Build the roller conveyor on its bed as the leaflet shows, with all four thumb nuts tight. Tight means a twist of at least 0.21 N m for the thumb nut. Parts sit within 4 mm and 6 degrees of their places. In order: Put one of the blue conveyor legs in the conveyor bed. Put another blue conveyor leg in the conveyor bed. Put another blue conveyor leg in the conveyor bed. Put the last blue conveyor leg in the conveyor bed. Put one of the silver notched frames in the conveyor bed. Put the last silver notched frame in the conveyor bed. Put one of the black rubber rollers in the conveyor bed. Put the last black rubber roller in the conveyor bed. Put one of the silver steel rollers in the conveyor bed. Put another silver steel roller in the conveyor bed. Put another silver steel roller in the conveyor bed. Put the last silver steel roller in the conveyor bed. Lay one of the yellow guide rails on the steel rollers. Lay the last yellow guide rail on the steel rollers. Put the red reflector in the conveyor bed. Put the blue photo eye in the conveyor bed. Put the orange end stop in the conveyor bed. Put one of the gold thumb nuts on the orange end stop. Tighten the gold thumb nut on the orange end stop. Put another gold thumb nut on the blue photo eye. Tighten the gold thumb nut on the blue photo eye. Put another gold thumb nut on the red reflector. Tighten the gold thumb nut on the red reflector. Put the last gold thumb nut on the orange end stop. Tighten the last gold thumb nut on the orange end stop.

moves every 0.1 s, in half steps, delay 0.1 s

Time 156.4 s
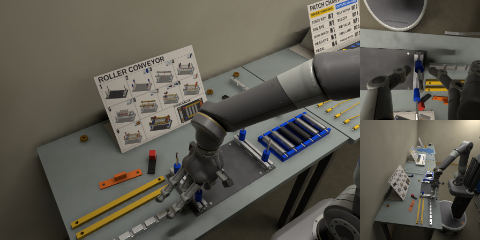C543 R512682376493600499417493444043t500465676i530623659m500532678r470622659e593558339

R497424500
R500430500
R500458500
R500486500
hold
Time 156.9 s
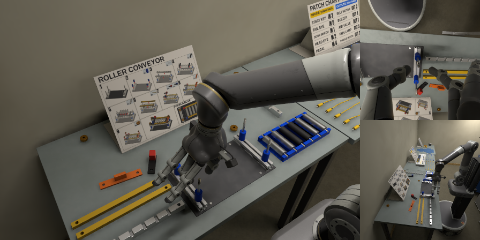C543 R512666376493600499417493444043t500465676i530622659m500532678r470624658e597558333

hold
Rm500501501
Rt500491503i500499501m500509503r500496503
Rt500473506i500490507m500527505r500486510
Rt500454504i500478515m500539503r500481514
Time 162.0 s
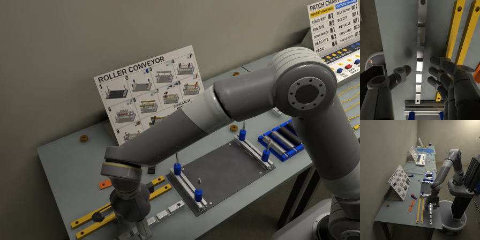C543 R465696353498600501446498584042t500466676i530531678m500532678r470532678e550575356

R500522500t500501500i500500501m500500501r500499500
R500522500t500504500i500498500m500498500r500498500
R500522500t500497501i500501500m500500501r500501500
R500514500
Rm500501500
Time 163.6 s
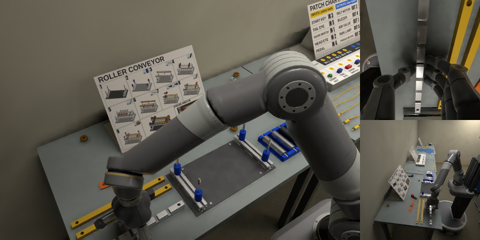C543 R465702353497600502446497584018t500478676i530519678m500519678r470520678e548577356

Rt500505500i500495500m500495500r500495500
Rt500500499i500499500m500499500r500495500
Rt500511496i500495498m500494498r500495498
Rt500522490i500489495m500489495r500490495
Rt500531484i500485493m500484493r500486493
Rt500529485i500485494r500486494
Rr500485494
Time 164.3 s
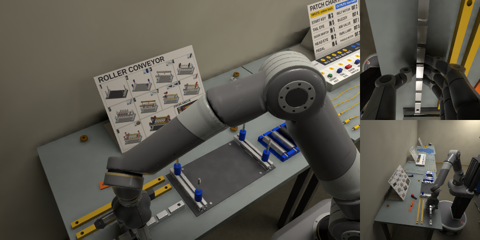C543 R465702353497600502446497584012t500481675i530516677m500516678r470516677e548577356

Rm500484494
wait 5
R500496500
hold
hold
hold
R500492500
R502486501
R502482501
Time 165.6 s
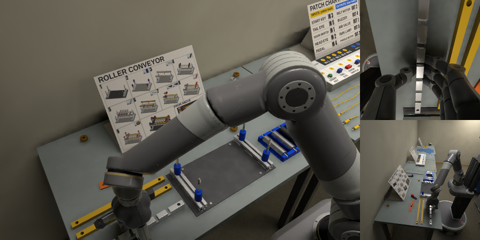C543 R465701353497600502446497584012t500481675i530516678m500516678r470516677e549576356

R500482500
R500470500
R500458500
R500454500
R498458499
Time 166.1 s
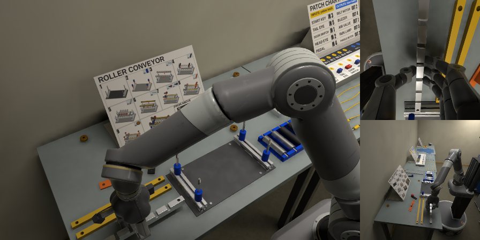C543 R465693354497600502446497584012t500481675i530516678m500516678r470516677e552573355

R500474500
hold
R500498500
hold
hold
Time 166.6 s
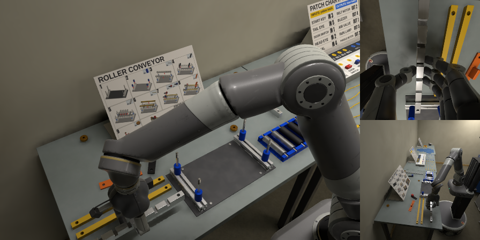C543 R465689354497600502446497584012t500481675i530516678m500516678r470516677e553573354

hold
R503456502
R506412505
R508394506
R508404509
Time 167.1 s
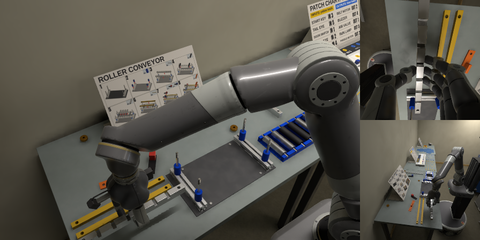C543 R466674354497600502446497584012t500481675i530516678m500516678r470516677e560569352

R512430520
R524456531500500500500
R529468538
R532472540
R542482551
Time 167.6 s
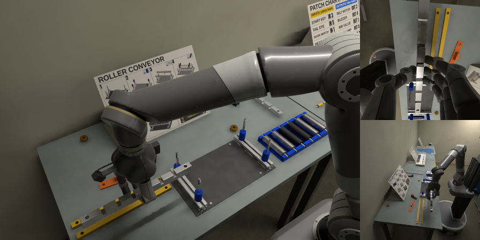C543 R472662363497600502446497584012t500481675i530516678m500516678r470516677e569565351

R552494564
R559498567
R561500565
R562500564
R563498565
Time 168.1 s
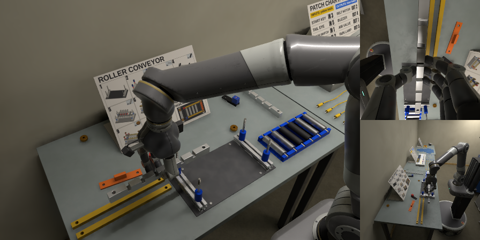C543 R488662381496600502446497584012t500481675i530516678m500516678r470516677e579561349

R563496565
R561496565503500500500
R559498567
R561498565
R562498564
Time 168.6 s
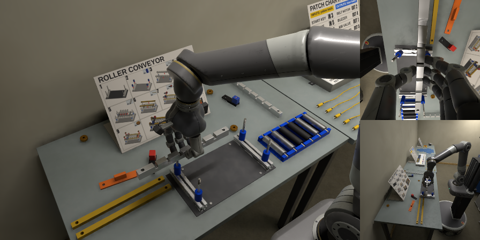C543 R505661399496600502446496584012t500482675i530516678m500516678r470516677e587560347

R562498564
R563498565
R561500565
R543506549
R525510530
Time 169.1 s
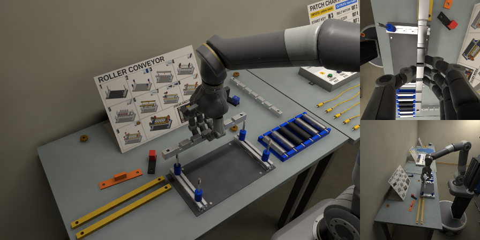C543 R521662416496600502446496584012t500482675i530516678m500516678r470516677e590560349

R515512520
R517512521500500500500
R518514522t500527487i500484494m500483493
R517512521
R509506512
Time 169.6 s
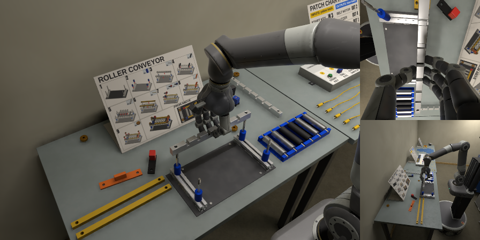C543 R525666422496600502446496584012t500481675i530516678m500516678r470516677e589560352

hold
R500498500
hold
hold
hold
R501498498
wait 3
R500500500
R501502498
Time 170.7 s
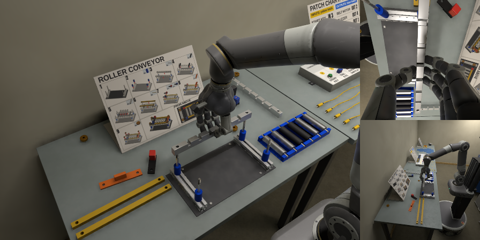C543 R525667422496600502446496584012t500481675i530516678m500516678r470516677e589560352

R501504498
R498502499
R500504500
R500506500
R500504500
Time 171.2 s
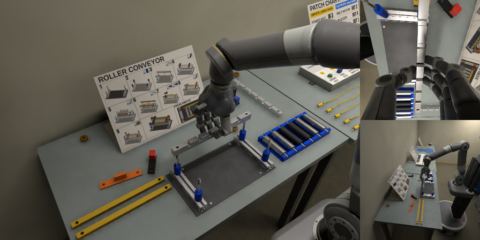C543 R525669422496600502446496584012t500481675i530516678m500516678r470517678e589560352

R500504500
R500506500
R500506500
hold
R500500500
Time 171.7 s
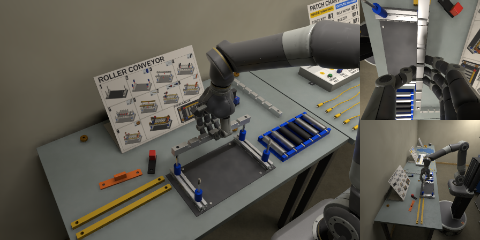C543 R525670422496600502446496584012t500481675i530516677m500516678r470517678e588560353

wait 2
R500498500502500497500
R500496500
R500494500
R500494500
hold
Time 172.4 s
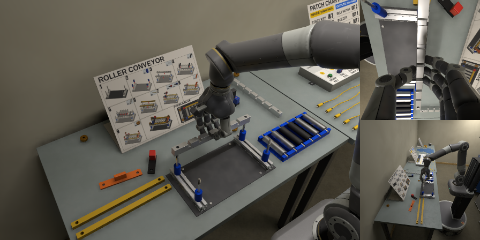C543 R525670422496600502446496584012t500481675i530516677m500516678r470517678e588560353

hold
hold
hold
R500496500
hold
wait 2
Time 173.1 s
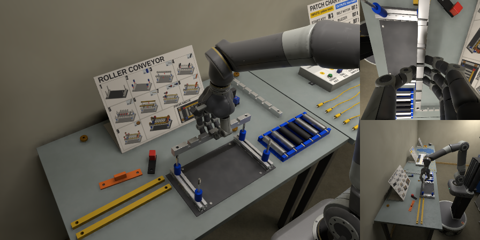C543 R525669422497600503446496584012t500481675i530516678m500516678r470516677e588560353

R499500502501502498500
hold
R498500499
R498498499501500498500
R498498499
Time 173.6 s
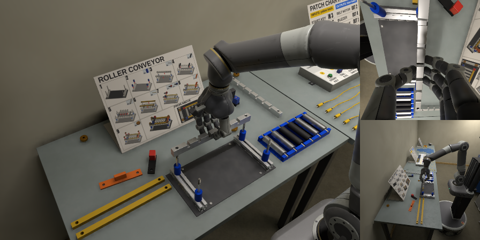C543 R525670422498600504446496584012t500481675i530516678m500516678r470517677e588561353

R500500500
R501500498501500498500
R501500498
hold
hold
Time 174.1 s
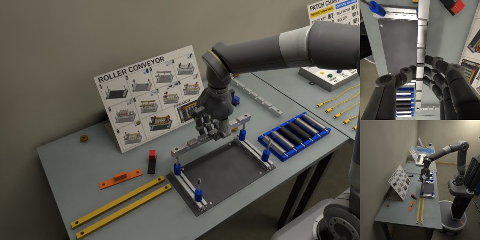C543 R525670422499600504446496584012t500481675i530516678m500516678r470516677e588561353

R502498501
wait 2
R500502500
R500504500
R500506500
R501508498
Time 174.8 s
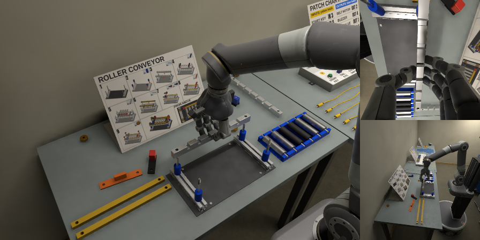C543 R525672422499600504446496584012t500481675i530516678m500516678r470517677e587561354

R501508498
R501506498
R501508498
R500512500
R500514500
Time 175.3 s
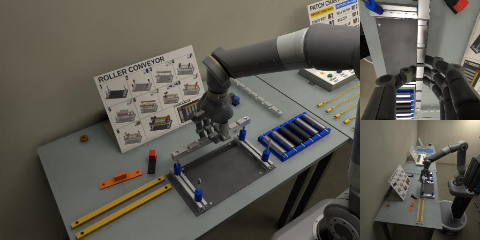C543 R525675422499600504446496584012t500481675i530516678m500516678r470517677e586561355

R502514501
R502514501
R500514500
R500516500
R501516498
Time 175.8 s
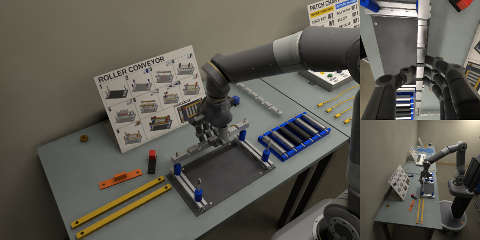C543 R525680422499600504446496584012t500481675i530516678m500516678r470517677e585562357

R501514498
R503512500
hold
R502500501
hold
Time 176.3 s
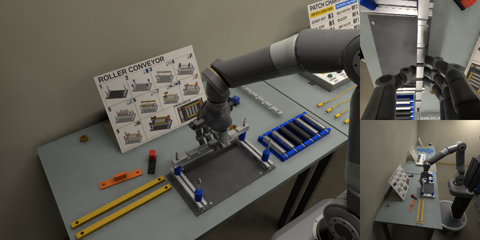C543 R525683422499600504446496584012t500481675i530516678m500516678r470517677e584562358

hold
R500500500
R500502500t500526488
R500502500
R500502500
R500502500
R500502500
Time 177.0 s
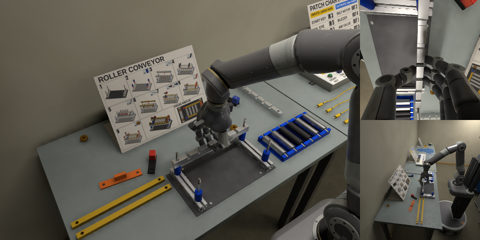C543 R525684422499600504446496584012t500481675i530516678m500516678r470516677e584562358

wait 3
R498504499t500514495i500492497m500491497r500492497
Rt500499500i500499500m500499500r500499500
Rt500499500i500501500m500501500r500501500
Rt500498500i500503500m500503500r500503500
Rt500497500i500504500m500504500r500504500
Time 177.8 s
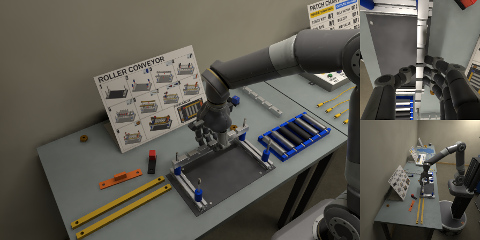C543 R525684422499600504446496584016t500479676i530518678m500518678r470518678e584562358

Rt500492500i500509500m500509500r500508500
Rt500484500i500515500m500515500r500514500
Rt500488500
Rr500508500
hold
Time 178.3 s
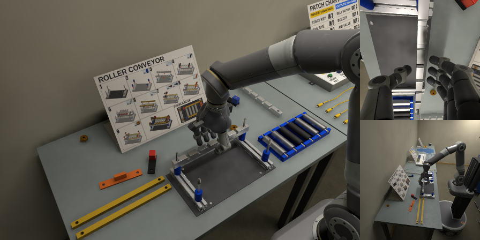C543 R525684422499600504446496584045t500465676i530533678m500533678r470532678e584562358

hold
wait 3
R500472500
R500444500
R500434500
R500438500
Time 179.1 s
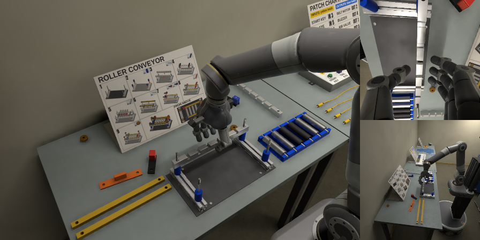C543 R525676422499600505446495584047t500464676i530534678m500534678r470533678e587561354

R500438500
R501444498
R502466501
R499490502
R499500502498500499500
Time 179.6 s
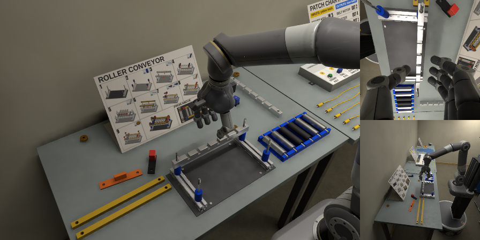C543 R525663422499600505446495584047t500464676i530534678m500534678r470533678e589560350

hold
R505500504500496500500
R518500522500486500500
R535500543498474499500
R543502552496470499500
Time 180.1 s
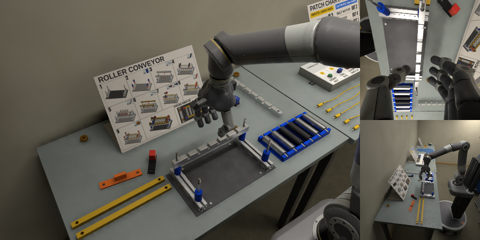C543 R528663425499600504440496580047t500464676i530534678m500534678r470533678e589560352

R542500553497468500500
R540498552498468499500
R542500551498468499500
R545500550498468499500
R546496551498470499500
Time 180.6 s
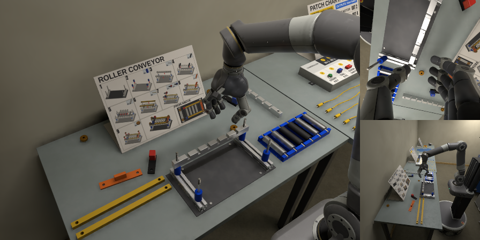C543 R540663440499600501418499558047t500464676i530534678m500534678r470533678e589562359

R545498550498470499500
R543502552498468499500
R543504552498468499500
R545502553498468499500
R545502553500468497500
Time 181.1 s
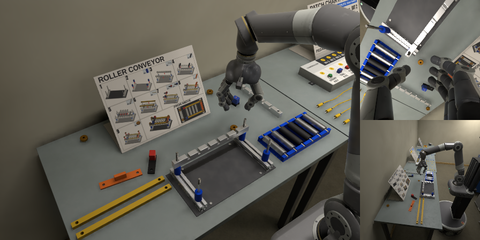C543 R552663454500600498405500530047t500464676i530534678m500534678r470533678e590565369

R543502552500470500500
R538510558500470500500
R538518565500470500500
R537524570500470500500
R537524570500470503500
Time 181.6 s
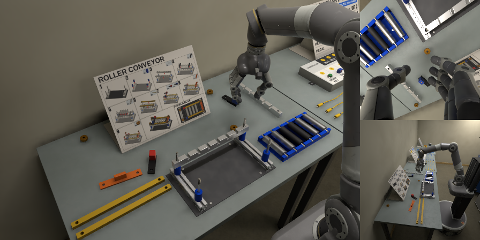C543 R563666470501600497400501500047t500464676i530534678m500534678r470533678e591571382

R536524571500470503500
R534524573502470501500
R533524572502470501500
R533524569502470501500
R534524570500470503500
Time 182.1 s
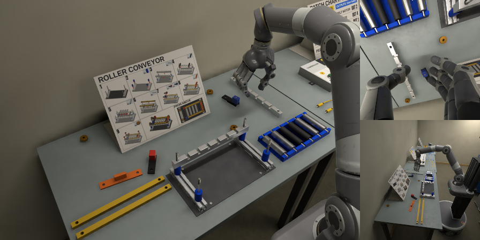C543 R573673490500600496404499471047t500464676i530534678m500534678r470533678e594583400

R534524573500470503500
R534526573503470502500
R531528567503472502500
R520528546502484501500
R507530526
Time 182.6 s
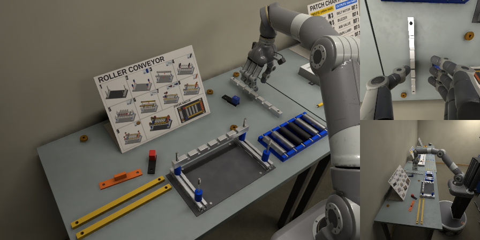C543 R582680509498600496416497446047t500464676i530534678m500534678r470533678e598600415

R503526515
R503526515
R504530518
R503528515
R501516508
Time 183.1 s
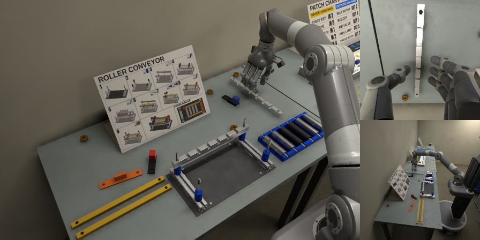C543 R583688514499600496416497446047t500464676i530534678m500534678r470533678e598607420

hold
hold
R498514499t500503500i500497500m500497500r500497500
R498530496t500505499m500497499r500498500
R497538498t500502500m500497500r500498500
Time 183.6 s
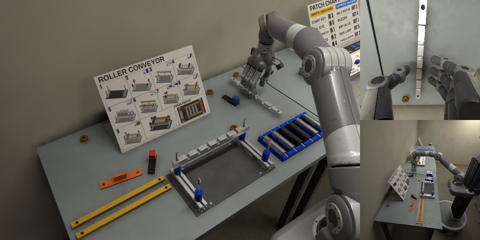C543 R583692514499600497416497446044t500465676i530533678m500533678r470532678e598608420

R497534498t500506499i500497500m500497500r500498500
R497528498t500500501i500499500m500499500r500499500
R500522500
R501522498i500501500m500501500
R500522500t500499500
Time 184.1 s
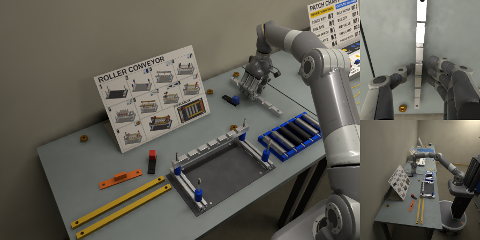C543 R583700514499600497416497446039t500468676i530530678m500530678r470531678e598610421

R500512500
hold
hold
Rt500505500i500496500m500496500r500497500
Ri500495500m500495500r500496500
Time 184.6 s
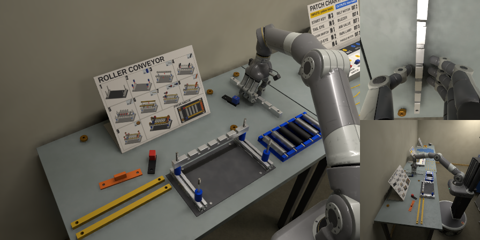C543 R583702514499600497416497446039t500468676i530530678m500530678r470530678e598610421

Rt500505500i500495500
Rt500505500i500495500m500495500r500496500
Rt500505500i500495500m500495500r500496500
Rt500505500i500495500r500496500
Rt500505500i500495500m500495500r500496501
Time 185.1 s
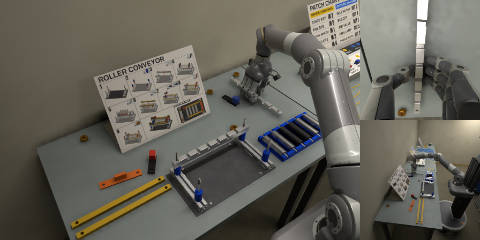C543 R583702514499600497416497446024t500476676i530522678m500523678r470524678e598610421

Rt500505500i500495500m500495500r500496500
Rt500501500i500495500m500495500r500496500
Ri500495500m500495500r500495500
Rt500499500i500495500m500495500r500495500
Ri500500499m500495500r500495500
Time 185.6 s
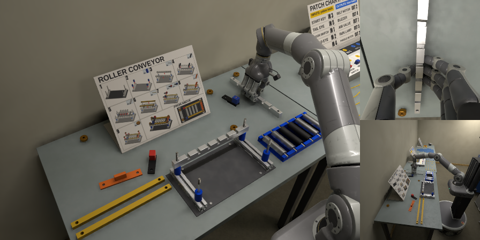C543 R583702514498600497416497446016t500477676i530516678m500516678r470518678e598610421

Ri500501500m500501500r500495500
Rr500495500
Rt500507497i500497499m500496498r500498499
Rt500518493i500490497m500489497r500492497
Rt500528487i500485494m500484494r500486493
Rt500529486i500485494m500483494r500484493
R500494500i500485494
